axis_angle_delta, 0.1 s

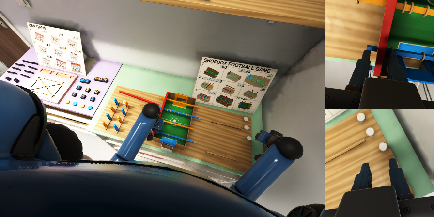R 428 -383 193, 48 -15 -86, -31 -95 0, 32. L 354 144 102, 0 0 -100, -3 -100 0, 32. Base. Camera 92 18 876, 46 13 -88, 28 -96 0

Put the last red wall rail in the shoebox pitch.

right position: 0.0 0.0 0.0
left position: 1.8 0.8 1.3; rotation: 0.00 0.00 -1.00 8.0
base: 0.0 0.0 0.0
